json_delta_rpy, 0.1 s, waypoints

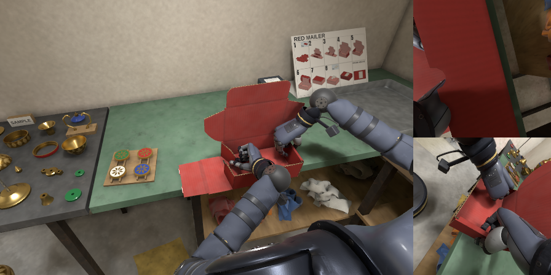R 552 -98 876, 10 -16 -98, 8 98 -15, 1, tips 17 30 124, 18 48 121, 6 46 64, -10 46 60, -22 42 51. L 569 86 869, 59 65 -48, -75 66 -3, 0, tips 12 -40 124, 17 -51 125, 6 -45 62, -10 -43 56, -22 -42 51. Base. Camera 11 282 1444, 77 -14 -62, -22 -98 -4

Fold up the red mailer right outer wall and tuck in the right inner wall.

{"right": {"position": {"x": 1.6, "y": -0.7, "z": -10.0}, "rotation": {"roll": -3.2, "pitch": 0.9, "yaw": -2.5}, "grip": 0.01, "thumb": {"thumb_x": 6.1, "thumb_y": 42.6, "thumb_z": -23.9}, "index": {"index_x": 3.2, "index_y": -18.1, "index_z": -11.1}, "middle": {"middle_x": 0.1, "middle_y": -1.6, "middle_z": -0.3}, "ring": {"ring_x": 0.0, "ring_y": -1.2, "ring_z": -0.8}, "little": {"little_x": 0.4, "little_y": -0.4, "little_z": 0.3}}, "left": {"position": {"x": 0.9, "y": 5.8, "z": -9.9}, "rotation": {"roll": 1.9, "pitch": -0.9, "yaw": 0.5}, "thumb": {"thumb_x": 8.8, "thumb_y": -39.5, "thumb_z": -23.1}, "index": {"index_x": 9.0, "index_y": 39.6, "index_z": -27.2}, "middle": {"middle_x": 0.0, "middle_y": 0.8, "middle_z": 1.0}, "ring": {"ring_x": 0.5, "ring_y": 1.1, "ring_z": 0.8}, "little": {"little_x": 0.5, "little_y": 0.3, "little_z": 1.0}}, "base": {"forward": -0.2, "left": 0.0, "turn_left": 0.0}}
